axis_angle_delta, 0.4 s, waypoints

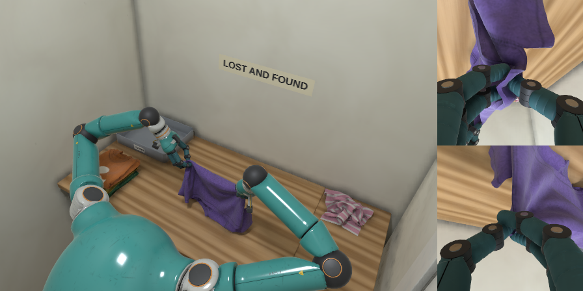R 459 -143 1020, 44 30 -85, -56 83 0, 0, tips 0 -4 146, 12 -5 144, -12 6 148. L 463 125 1015, 26 -50 -82, 95 30 12, 0, tips 0 5 142, 12 -8 145, -12 -8 145. Base. Camera -281 -504 1885, 65 43 -63, 58 -82 4

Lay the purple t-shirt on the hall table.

right position: 11.9 0.0 -10.8; rotation: -0.13 0.99 -0.02 5.3; gripper: 0.0; thumb: 0.0 3.1 -2.1; index: 0.0 -1.7 -1.1; middle: 0.0 -2.9 -1.6
left position: 11.9 0.1 -10.8; rotation: 0.96 -0.16 -0.25 8.0; thumb: 0.0 -1.5 -0.8; index: 0.0 1.4 -0.6; middle: 0.0 1.4 -0.6
